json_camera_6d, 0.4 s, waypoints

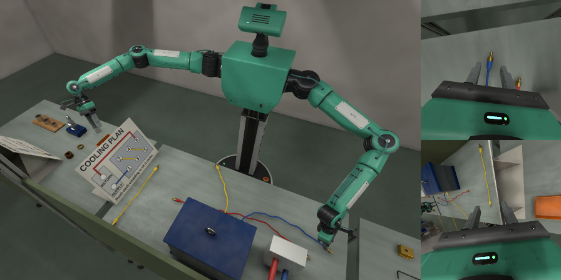R -603 -76 1136, 35 88 33, -77 7 63, 50. L 551 485 999, 27 81 52, -71 53 -46, 45. Base. Camera 1138, -2 -67 -74
{"right": {"position": [-0.603, -0.076, 1.136], "rotation": [-0.531, 0.476, -0.701, -0.771, 0.070, 0.633], "gripper": 0.050}, "left": {"position": [0.551, 0.485, 0.999], "rotation": [0.653, 0.239, -0.719, -0.707, 0.533, -0.465], "gripper": 0.045}, "base": [0.000, 0.000, 0.000]}

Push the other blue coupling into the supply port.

{"right": {"position": [-0.603, -0.076, 1.136], "rotation": [-0.532, 0.477, -0.700, -0.770, 0.072, 0.634], "gripper": 0.050}, "left": {"position": [0.557, 0.512, 1.026], "rotation": [0.654, 0.235, -0.720, -0.707, 0.529, -0.470], "gripper": 0.029}, "base": [0.000, 0.000, 0.000]}
